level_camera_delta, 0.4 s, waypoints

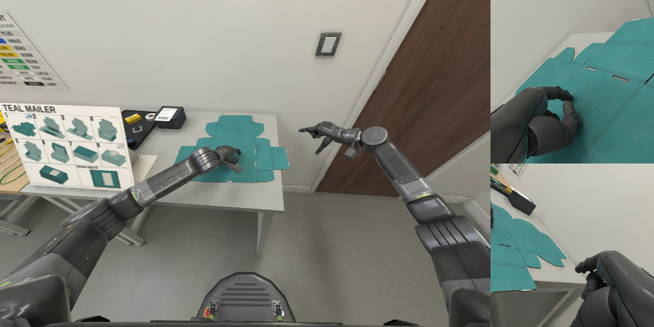R 271 453 532, -37 85 38, -59 -53 61, 72, tips 15 -12 123, 15 106 124, 6 44 75, -10 40 67, -21 39 59. L -60 537 474, 8 97 21, -34 23 -91, 0, tips 33 -78 95, 29 -111 121, 6 -40 64, -10 -38 59, -22 -37 55. Base. Camera 1383, 0 75 67, 100 0 0

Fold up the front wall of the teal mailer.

R500500500500500500499t500500500i500500500m500500500r500500500l500500500 L512502482500500500500t500500500i499501500m500500500r500500500l500500500 B500500500
